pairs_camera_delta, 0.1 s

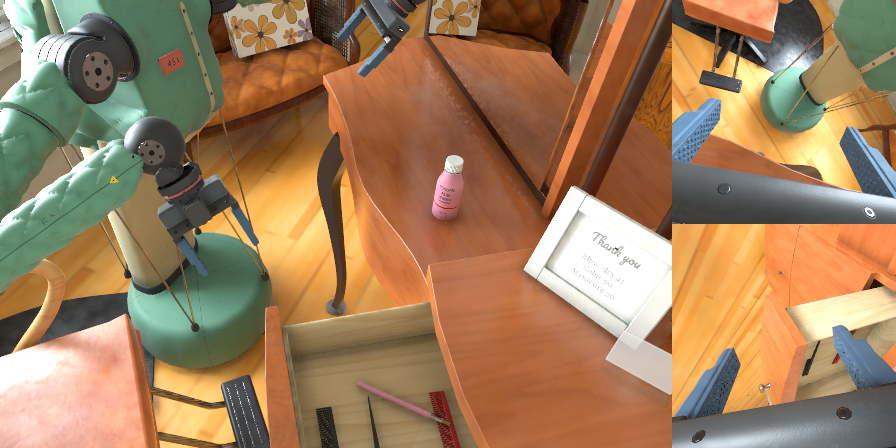R -181 48 895, 44 80 41, 85 -52 10, 86. L 37 -362 1127, -65 60 47, -35 -78 52, 110. Camera 841, 1 -71 -71

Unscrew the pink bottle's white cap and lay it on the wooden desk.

R: position x=+15 y=-8 z=+5 rotation rx=+1.5 ry=+1.0 rz=+1.8 grip=+2 | L: position x=+2 y=+3 z=+6 rotation rx=+0.5 ry=-3.2 rz=-0.4
